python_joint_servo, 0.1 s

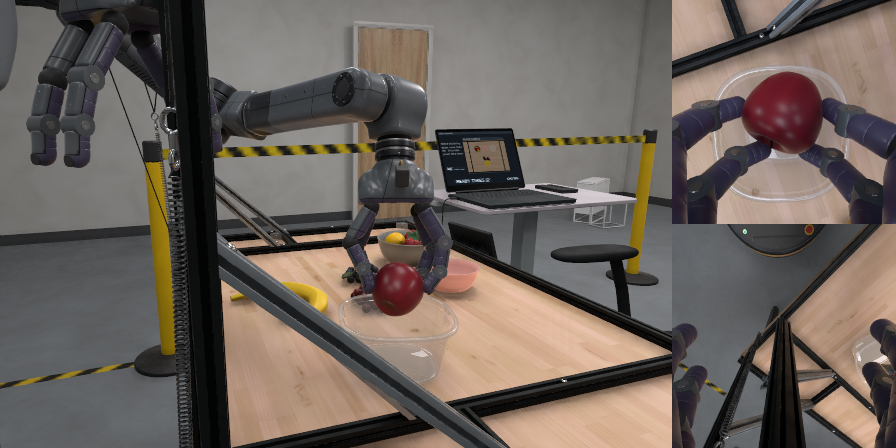R joints 56 25 -64 127 70 -115 0, 452 31 348, 0 0 -100, 0 100 0, 151, tips 22 -87 176, 22 87 176, -22 87 176, -22 -87 176. L joints 18 47 -25 100 62 -81 49, 634 309 138, 13 -29 -95, -91 -41 0, 63, tips 23 40 175, 22 -42 175, -22 -21 174, -22 23 175. Torso joints 755. Camera 858 -335 374, -44 87 -22, 90 44 -1
right.servo_j([0.984, 0.441, -1.114, 2.214, 1.224, -2.010, 0.001])
right.gripper.move(0.151)
right.move_thumb(0.022, -0.087, 0.176)
right.move_index(0.022, 0.087, 0.176)
right.move_middle(-0.022, 0.087, 0.176)
right.move_ring(-0.022, -0.087, 0.176)
left.servo_j([0.311, 0.815, -0.442, 1.748, 1.075, -1.419, 0.853])
left.gripper.move(0.063)
left.move_thumb(0.023, 0.040, 0.175)
left.move_index(0.022, -0.042, 0.175)
left.move_middle(-0.022, -0.021, 0.174)
left.move_ring(-0.022, 0.023, 0.175)
torso.move(0.755)

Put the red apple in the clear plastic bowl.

left.servo_j([0.305, 0.809, -0.446, 1.737, 1.068, -1.404, 0.846])
left.gripper.move(0.048)
left.move_thumb(0.022, 0.023, 0.171)
left.move_index(0.023, -0.017, 0.169)
left.move_middle(-0.021, -0.010, 0.170)
left.move_ring(-0.021, 0.007, 0.169)
